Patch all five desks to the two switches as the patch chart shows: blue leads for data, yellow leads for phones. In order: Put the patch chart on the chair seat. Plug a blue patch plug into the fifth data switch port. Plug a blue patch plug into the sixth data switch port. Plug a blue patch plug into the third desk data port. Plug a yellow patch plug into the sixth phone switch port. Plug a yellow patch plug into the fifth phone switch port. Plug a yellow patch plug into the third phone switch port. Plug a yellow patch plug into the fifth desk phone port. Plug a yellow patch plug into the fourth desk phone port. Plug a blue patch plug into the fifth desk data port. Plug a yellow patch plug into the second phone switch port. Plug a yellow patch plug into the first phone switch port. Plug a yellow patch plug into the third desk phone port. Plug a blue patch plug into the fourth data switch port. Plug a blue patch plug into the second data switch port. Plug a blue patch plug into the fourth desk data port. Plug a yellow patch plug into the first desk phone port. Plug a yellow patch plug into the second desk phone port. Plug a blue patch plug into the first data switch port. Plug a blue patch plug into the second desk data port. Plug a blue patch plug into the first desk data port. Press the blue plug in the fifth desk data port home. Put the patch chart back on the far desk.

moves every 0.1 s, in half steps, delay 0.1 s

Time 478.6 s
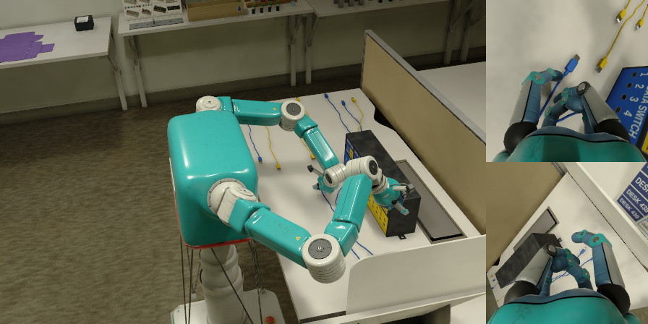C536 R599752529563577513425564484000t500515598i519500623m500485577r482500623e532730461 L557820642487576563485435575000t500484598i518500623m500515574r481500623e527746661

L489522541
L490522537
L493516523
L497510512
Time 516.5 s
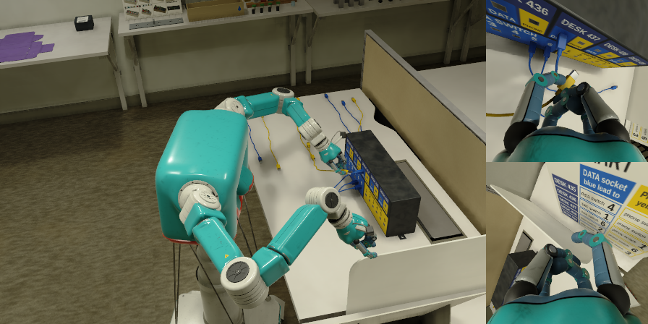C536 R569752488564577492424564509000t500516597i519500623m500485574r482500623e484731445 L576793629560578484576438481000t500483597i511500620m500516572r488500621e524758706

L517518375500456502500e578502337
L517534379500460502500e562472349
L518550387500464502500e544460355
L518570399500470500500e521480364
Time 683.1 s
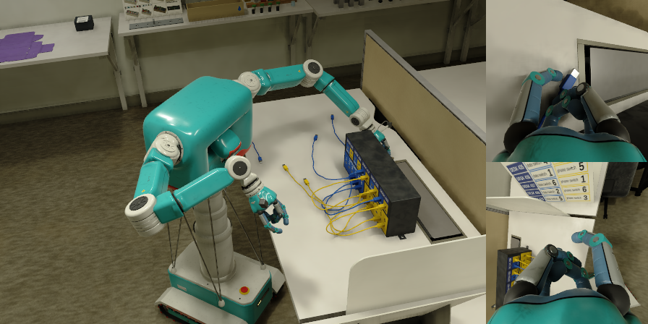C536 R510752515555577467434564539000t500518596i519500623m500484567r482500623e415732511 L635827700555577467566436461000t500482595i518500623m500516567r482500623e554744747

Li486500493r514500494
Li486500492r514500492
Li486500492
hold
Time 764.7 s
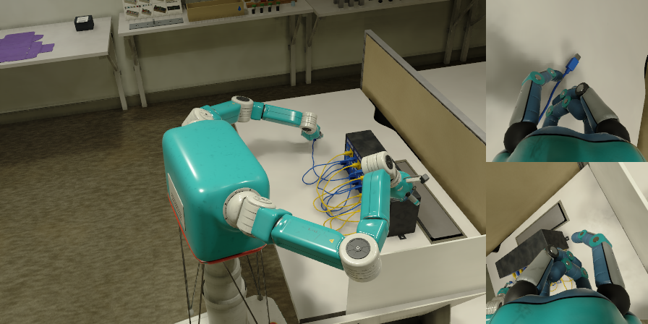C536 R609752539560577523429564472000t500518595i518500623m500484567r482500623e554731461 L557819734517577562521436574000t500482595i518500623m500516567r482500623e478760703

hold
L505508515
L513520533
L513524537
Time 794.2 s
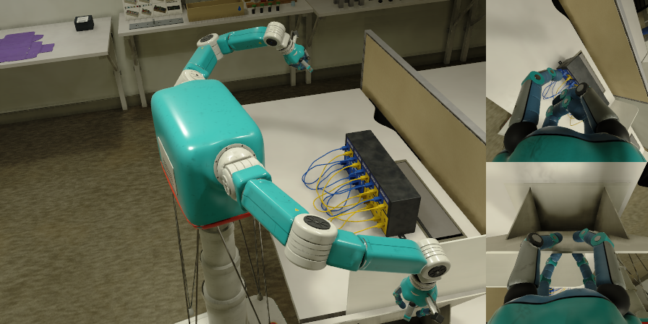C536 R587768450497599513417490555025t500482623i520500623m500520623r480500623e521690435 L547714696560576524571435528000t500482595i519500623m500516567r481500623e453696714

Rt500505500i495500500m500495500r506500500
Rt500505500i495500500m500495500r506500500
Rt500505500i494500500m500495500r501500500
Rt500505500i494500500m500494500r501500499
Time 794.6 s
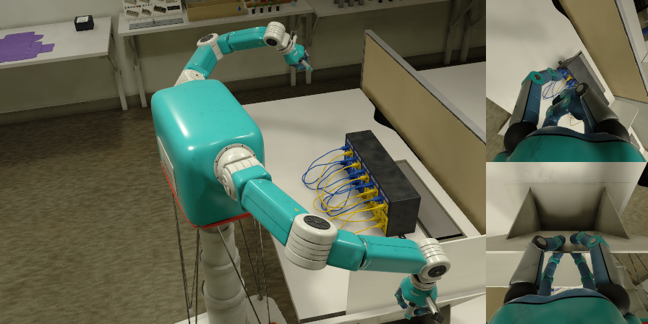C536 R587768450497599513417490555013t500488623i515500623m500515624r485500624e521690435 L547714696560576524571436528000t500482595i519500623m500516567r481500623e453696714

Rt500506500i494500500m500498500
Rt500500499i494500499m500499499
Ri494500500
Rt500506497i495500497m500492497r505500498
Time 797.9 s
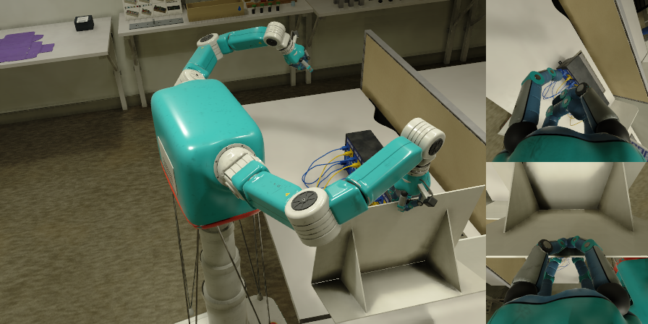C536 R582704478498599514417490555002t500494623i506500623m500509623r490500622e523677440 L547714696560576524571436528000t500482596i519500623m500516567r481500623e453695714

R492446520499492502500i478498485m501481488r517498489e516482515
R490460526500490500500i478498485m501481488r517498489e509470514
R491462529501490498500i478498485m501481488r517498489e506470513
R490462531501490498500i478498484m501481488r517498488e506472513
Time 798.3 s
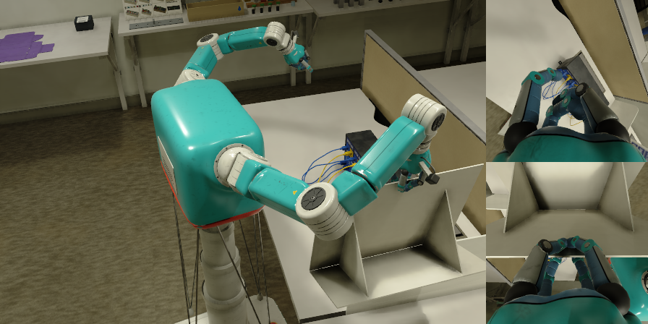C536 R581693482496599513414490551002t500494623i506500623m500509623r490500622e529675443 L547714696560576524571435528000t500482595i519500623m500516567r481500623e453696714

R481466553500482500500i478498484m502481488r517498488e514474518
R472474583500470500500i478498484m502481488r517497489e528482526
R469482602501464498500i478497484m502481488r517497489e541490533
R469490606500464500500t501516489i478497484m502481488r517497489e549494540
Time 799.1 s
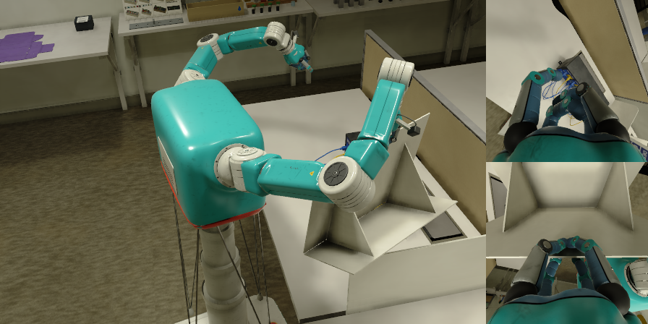C536 R571687517491599511401490511001t500494623i506500623m500509623r491500622e543669457 L547714696560576524571436528000t500482595i519500623m500516567r482500623e453695714

R467498605501464498500t501516490i478497484m502482489r517497490e541480570
R469496602503466499500t501516489i478497483m502482488r517497489e535474574
R466498603502466501500t501516489i478497483m502482488r517497489e533476580
R464500604500466500500t501516490i478497484m502482489r517497489e533482586
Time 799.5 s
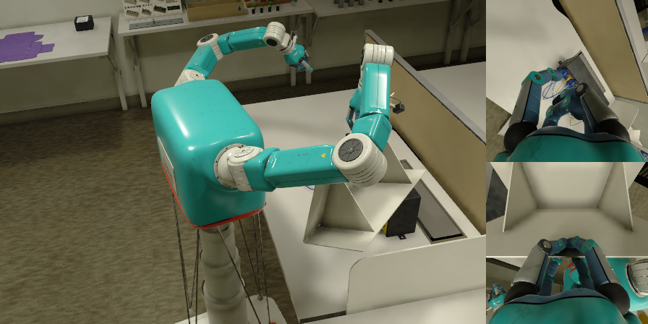C536 R564687540489599508402490484001t500494623i506500623m500509623r491500622e552664472 L547714696560576524571436528000t500482595i519500623m500516567r481500623e453696714

R458512602500464500500t501516490i478497484m502482489r517497489
R456522597500466500500t501516490i478497484m502482489r517496489
R449530587502470501500t501517489i478497484m502482489r516496489
R439538579502472501500t501517489i478497484m503482489r516496489
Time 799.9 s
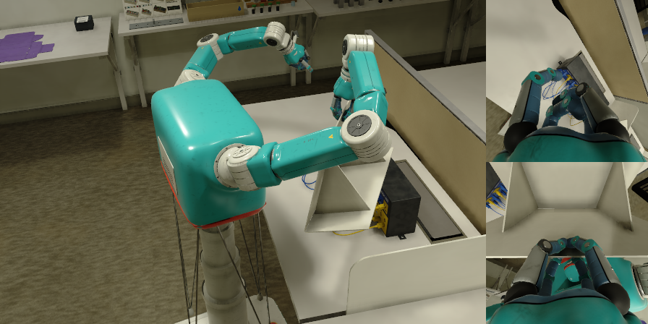C536 R556691562487599504409490459002t500494623i506500622m500509623r491500622e559662491 L547714696560576524571436528000t500482596i519500623m500516567r482500623e453696714

R436546571501474498500t501517489i478496484m503483489r516496489
R436552570501476498500t501517490i478496484m503483489r516496490
R435554567500478500500t501517489i478496483m503483489r516496489
R433556566502478501500t501517489i478496483m503483489r516496489
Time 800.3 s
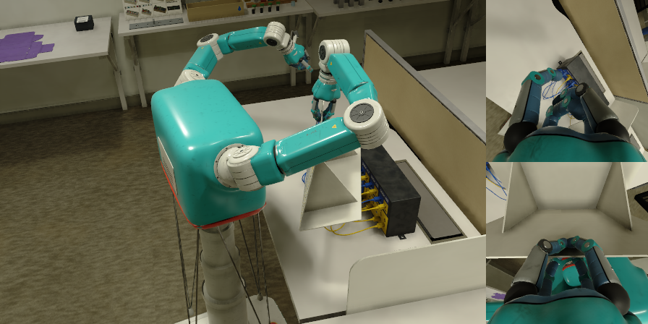C536 R543701578487599502419490442001t500494623i506500622m500509623r491500621e562664508 L547714696560576524571436528000t500482595i519500623m500516567r482500623e453696714

R433556568502476501500t501517489i478496484m503483489r516496490
R432554570500476500500t501517489i478496484m503483490r516496490
R430554569500478500500t501517489i478496484m503483490r516496490
R430556565500478500500t501517489i478496484m503483490r516496490
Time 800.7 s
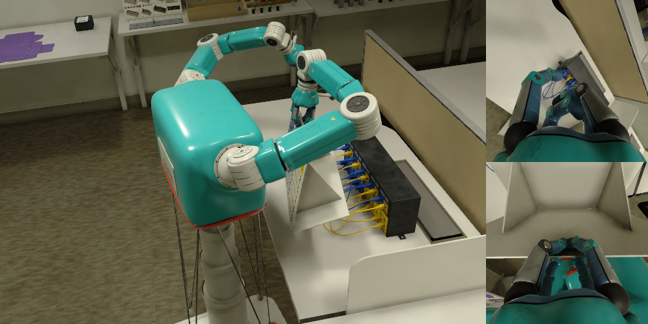C536 R529715594486599499431490429001t500494623i506500622m500509623r491500621e561669526 L547714696560576524571436528000t500482595i519500623m500516567r481500623e453696714

R436564554502482501500t501517489i478496484m503483490r516496490
R443574542503486499500t501517489i478496484m503483490r516496490
R446582528503490499500t501517489i478496484m503483490r516496490
R448586516500494500500t501517489i478496484m503483490r516496490
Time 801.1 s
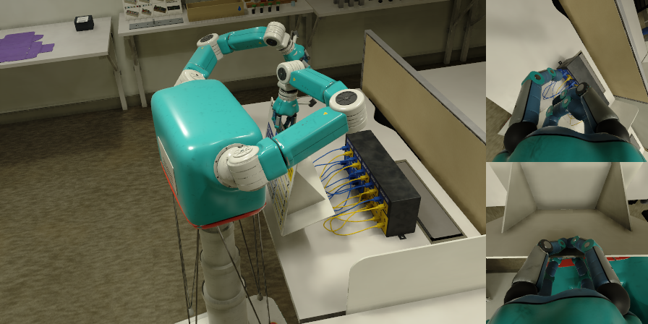C536 R515730606486599498441490420002t500494623i506500622m500509623r491500621e557676544 L547714696560576524571436528000t500482595i519500623m500516567r481500623e453696714

R462584509t501517489i478496484m503483490r516495490
R479572505t501517489i478496484m503483490r516495490
R493552502t501517489i478496484m503484490r516495490
R498532499t501517488i478496483m503484489r516495490
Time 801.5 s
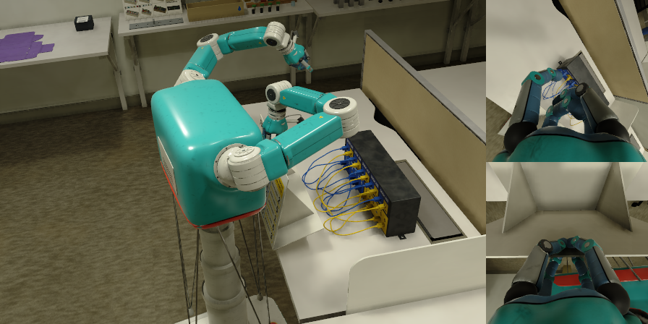C536 R507749609486599497444490418002t500494623i506500622m500509623r490500622e555686551 L547714696560576524571436528000t500482595i519500623m500516567r481500623e453696714

R498514499t501517489i478496484m503484490r515495491
Rt501517489i478496483m503484490r515495490
Rt501517488i478496483m503484490r515495490
Rt501517488i478495483m504484490r515495490
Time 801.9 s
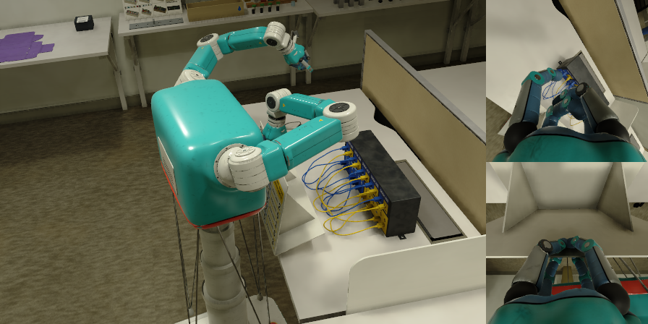C536 R507754609486599497443490418001t500494623i506500622m500509623r490500622e555689551 L547714696560576524571436528000t500482596i519500623m500516567r481500623e453696714

Rt501517489i478495484m504484491r515495491
R504500500t501517489i478495484m504484491r515495491
R510506502t501517489i478495484m504484491r515495491
R520514504t501517489i478495484m504484491r515495491
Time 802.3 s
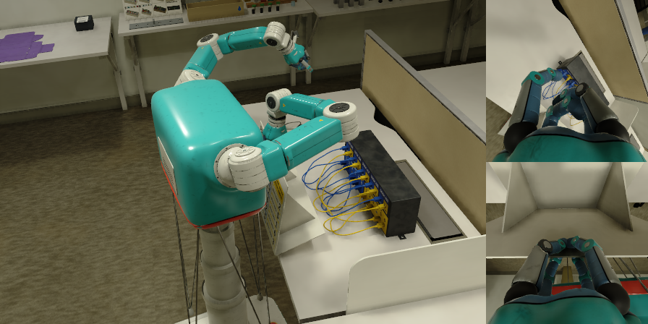C536 R507755609486599497443490418002t500494623i506500622m500509623r490500621e555689551 L547714696560576524571436528000t500482595i519500623m500516567r481500623e453696714

R526522504t501517489i478495484m504484491r515495491
R532522506t501517489i478495484m504484491r515495491
R534518507t501517489i478495484m504484491r515495491
R538512506t501517489i478495484m504485491r515495491
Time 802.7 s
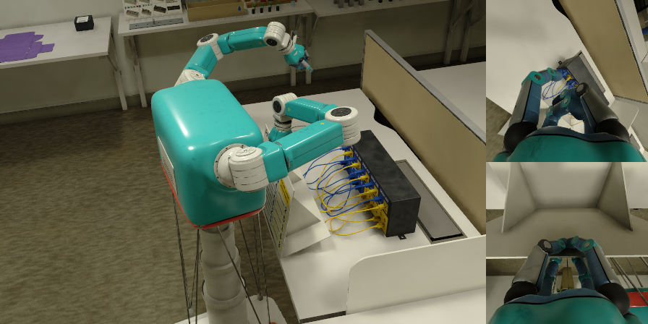C536 R513760610486599497444490418001t500494623i506500622m500509623r490500621e556693550 L547714696560576524571436528000t500482595i519500623m500516567r481500623e453696714

R543510506t501517489i478495484m504485491r515495491
R545514507t501517488i478495483m504485490r515494491
R543518506t501518488i477495483m504485490r514494491
R543520506501498498500t501518488i477495483m504485491r514494491
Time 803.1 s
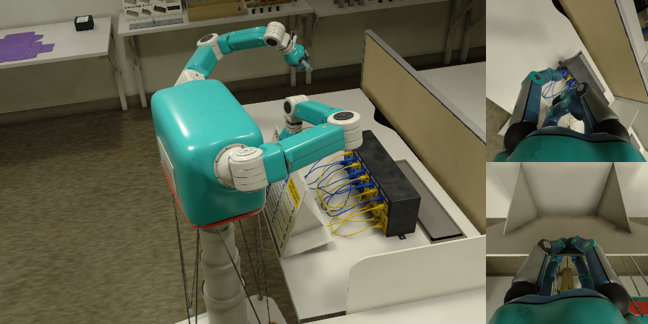C536 R522762612486599497443490418002t500494623i507500623m500509623r490500621e557695548 L547714696560576524571435528000t500482595i519500623m500516567r481500623e453696714

R540520507t501518488i477495483m504485491r514494492
R535520505t501518488i477495483m504485492r514494492
R528518505t502518487i476495482m504485491r514494492
R519514501t502519488i476495482m505485492r513494493
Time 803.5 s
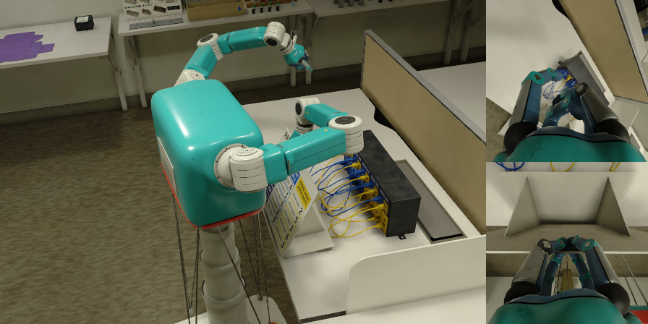C536 R531766613485599497444490418003t500493624i508500623m500510622r490500621e558698546 L547714696560576524571436528000t500482595i519500623m500516567r481500623e453696714

R511510500t502519487i476494482m505485492r513494493
Rt502519487i475494482m505485492r513494493
R501506498t502520487i475494481m505486492r513494493
Rt502520487i475494481m505486492r513494493
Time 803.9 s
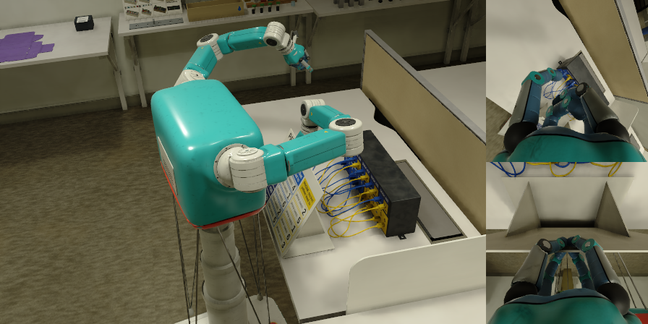C536 R534767614484599497444489418004t500492624i508500623m500510622r490500621e558699546 L547714696560576524571435528000t500482596i519500623m500516567r482500623e453696714

Rt502520487i475494481m505486493r512493493
Rt502520487i475494481m505486493r512493494
R500496500500500500500t502520487i475494481m505486493r512493494
Rt502520487i475494481m505486493r512493494
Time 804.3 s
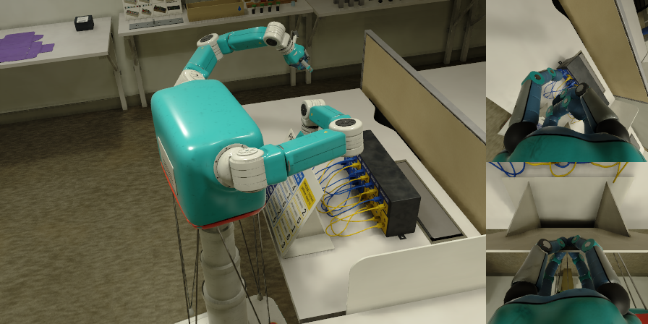C536 R534767614484599497444489418004t500492624i508500623m500510622r490500621e558699546 L547714696560576524571435528000t500482595i519500623m500516567r482500623e453696714

R500498500t502520487i475494481m505486493r512493494
Rt502520487i475494481m505487493r512493494
Rt502520487i475494481m506487493r512493494
R498496499500500500500t502520487i475494481m506487494r512493494
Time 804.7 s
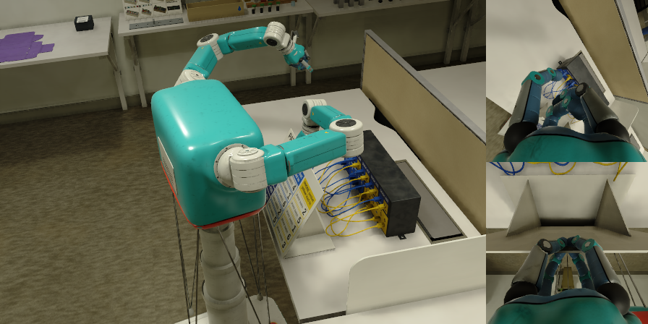C536 R534767614482598497444488418004t500493624i508500623m500510622r490500621e558699546 L547714696560576524571436528000t500482595i519500623m500516567r482500623e453696714

Rt502520487i475494481m506487494r512493494
Rt502520487i475494481m506487494r512493494
Rt502520487i475494481m506487494r511493494
R498498499t501515490i480495486m503490495r509495495
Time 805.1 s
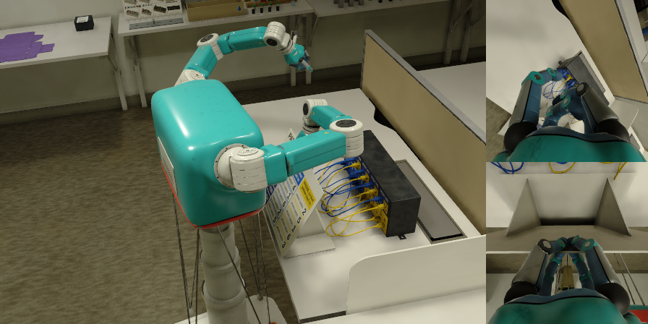C536 R534767614481598497444486418004t500493624i507500623m500510623r490500621e558700546 L547714696560576524571436528000t500482595i519500623m500516567r481500623e453696714

Rt500505497i493498496m502497499r503498499
Rt500499500i501500500m500501500r499500500
Rt500498500i502500500m500502500r498500500
Rt500497500i503500500m500504500r496500500
Rt500496499i504500499m500505500r495500500
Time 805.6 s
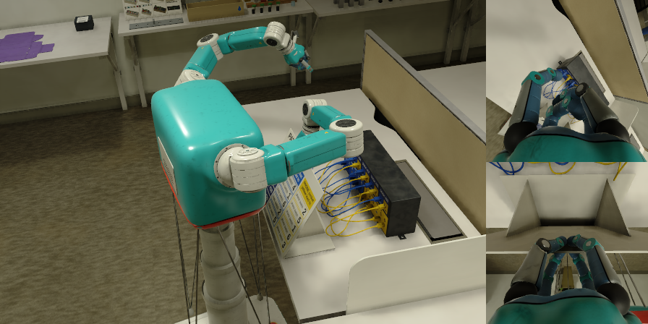C536 R534767614482598497444487418007t500490624i510500624m500511623r489500621e558699546 L547714696560576524571436528000t500482595i519500623m500516567r482500623e453696714

Rt500486499i513500499m500513500r486500501
Rt500480499i523500498m500519500r479500501
Rt500477500i531500498m500525501r473500502
Rt500478500i525500500m500524501r475500501
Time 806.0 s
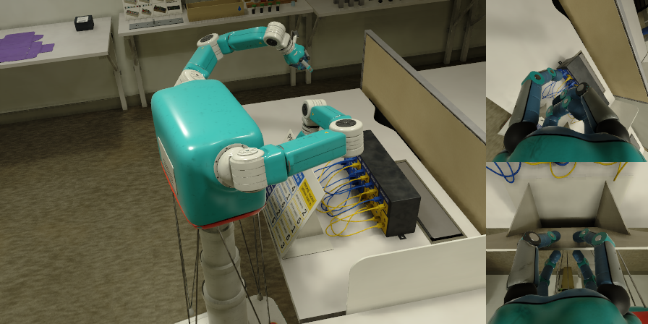C536 R534767614482598497444487418046t500470623i530500622m500530623r469500623e558699546 L547714696560576524571436528000t500482595i519500623m500516567r481500623e453696714

Ri514500501m500515500r485500501
Rr495500500
hold
hold
hold
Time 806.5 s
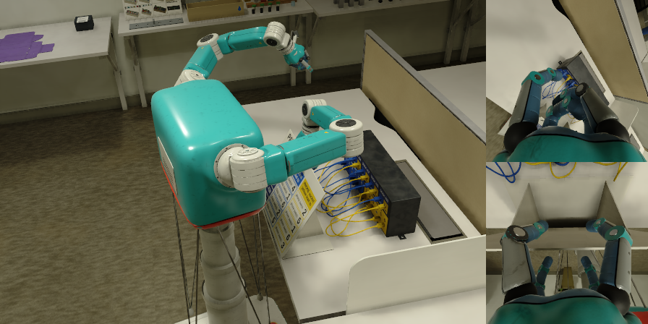C536 R534767614482598497444487418075t500456623i544500623m500544623r455500623e558699546 L547714696560576524571436528000t500482595i519500623m500516567r481500623e453696714

hold
R499474497502498490500
R500450494501498487500
R511418478501502492500
R522400459505508493500
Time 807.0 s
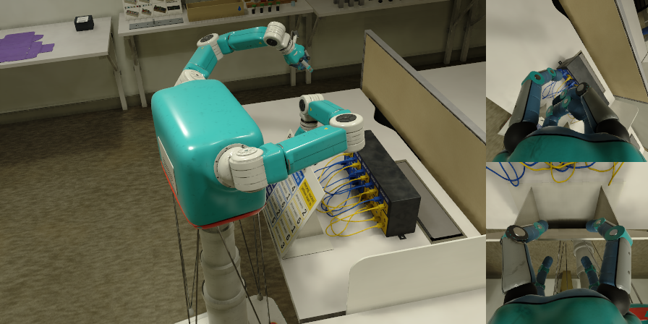C536 R535761613488599497444491418075t500456623i544500623m500544623r455500623e558695546 L547714696560576524571436528000t500482596i519500623m500516566r481500623e453696714

R538410431508512490500
R548430409509514488500
R553448398510516487500
R552458394510516485500
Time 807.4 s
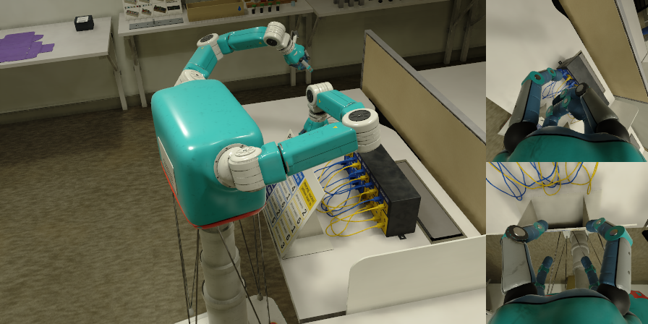C536 R544743597496600505436501423075t500456623i544500623m500545623r455500623e564682528 L547714696560576524571436528000t500482595i519500623m500516567r482500623e453696714

R556458391510516485500
R557456391508516486500
R559454394508516486500
R557454398508514484500
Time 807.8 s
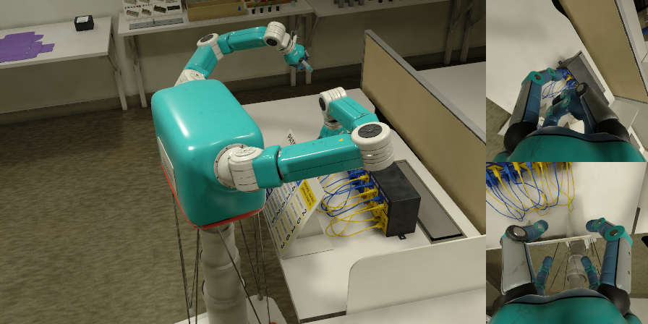C536 R557734574508599512428514432075t500456623i544500623m500545623r455500623e565676500 L547714696560576524571436528000t500482595i519500623m500516567r482500623e453696714

R548460409506512485500
R538466425504512489500
R528476444503508493500e469486443
R519484462500506494500
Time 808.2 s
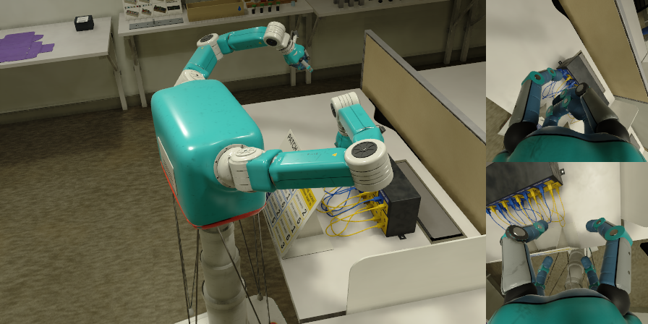C536 R568727556519597516424525440075t500456623i544500623m500545623r455500623e558673476 L547714696560576524571436528000t500482595i519500623m500516567r481500623e453696714

R510490480
hold
hold
hold
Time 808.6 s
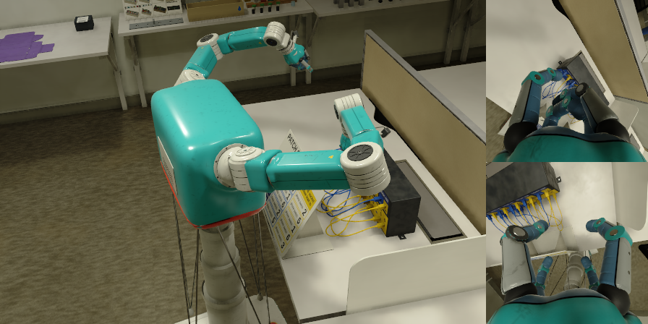C536 R570726552522596515423527442075t500456623i544500623m500545623r455500623e555671471 L547714696560576524571436528000t500482595i519500623m500516567r481500623e453696714

hold
hold
hold
hold
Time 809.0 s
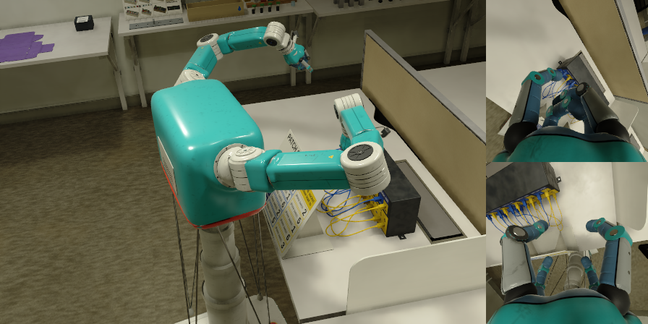C536 R570726552522596515423526442075t500456623i544500623m500545623r455500623e555671471 L547714696560576524571436528000t500482596i519500623m500516566r481500623e453696714

hold
R498496499
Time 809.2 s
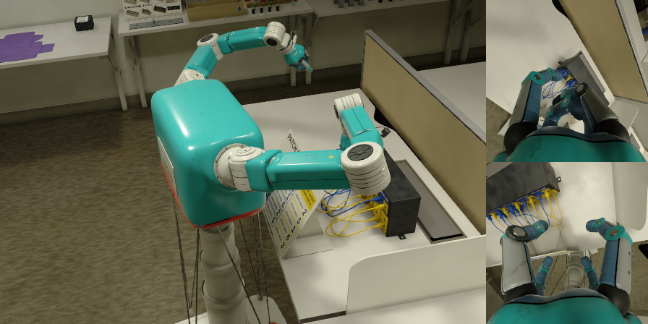C536 R570726552522596515423526442075t500456623i544500623m500545623r455500623e555671471 L547714696560576524571436528000t500482595i519500623m500516567r481500623e453696714

done
